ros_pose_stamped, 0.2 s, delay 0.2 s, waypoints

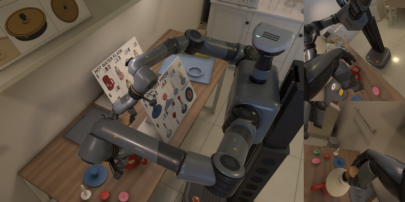R 525 273 291, 0 0 -100, 79 61 0, 32, tips 17 20 123, 26 69 124, 6 68 124, -14 43 56. L 425 451 306, 0 0 -100, 38 92 0, 71, tips 17 -3 124, 28 -90 125, 6 -90 124, -13 -40 67. Base. Camera 212 836 1055, 23 -67 -71, -95 -33 0
right_pose: {position: {x: 0.5253, y: 0.2730, z: 0.2914}, orientation: {x: 0.443, y: 0.896, z: 0.001, w: 0.000}}
right_gripper: {position: 0.0316}
right_thumb: {thumb_x: 0.0167, thumb_y: 0.0204, thumb_z: 0.1232}
right_index: {index_x: 0.0255, index_y: 0.0687, index_z: 0.1240}
right_middle: {middle_x: 0.0056, middle_y: 0.0683, middle_z: 0.1242}
right_ring: {ring_x: -0.0136, ring_y: 0.0428, ring_z: 0.0561}
left_pose: {position: {x: 0.4251, y: 0.4514, z: 0.3062}, orientation: {x: 0.194, y: 0.981, z: 0.000, w: 0.000}}
left_gripper: {position: 0.0711}
left_thumb: {thumb_x: 0.0171, thumb_y: -0.0027, thumb_z: 0.1237}
left_index: {index_x: 0.0275, index_y: -0.0901, index_z: 0.1251}
left_middle: {middle_x: 0.0056, middle_y: -0.0905, middle_z: 0.1243}
left_ring: {ring_x: -0.0131, ring_y: -0.0403, ring_z: 0.0667}
base: {forward: 0.0000, left: 0.0000, turn_left: 0.000}

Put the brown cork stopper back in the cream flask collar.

right_pose: {position: {x: 0.5238, y: 0.2723, z: 0.2870}, orientation: {x: 0.445, y: 0.895, z: 0.000, w: 0.001}}
right_gripper: {position: 0.0161}
right_thumb: {thumb_x: 0.0188, thumb_y: 0.0424, thumb_z: 0.1173}
right_index: {index_x: 0.0245, index_y: 0.0555, index_z: 0.1201}
right_middle: {middle_x: 0.0056, middle_y: 0.0603, middle_z: 0.1212}
right_ring: {ring_x: -0.0133, ring_y: 0.0416, ring_z: 0.0577}
left_pose: {position: {x: 0.4256, y: 0.4521, z: 0.3063}, orientation: {x: 0.197, y: 0.980, z: 0.001, w: 0.000}}
left_gripper: {position: 0.0714}
left_thumb: {thumb_x: 0.0175, thumb_y: -0.0026, thumb_z: 0.1235}
left_index: {index_x: 0.0274, index_y: -0.0904, index_z: 0.1251}
left_middle: {middle_x: 0.0056, middle_y: -0.0903, middle_z: 0.1243}
left_ring: {ring_x: -0.0133, ring_y: -0.0404, ring_z: 0.0657}
base: {forward: 0.0000, left: 0.0000, turn_left: 0.001}
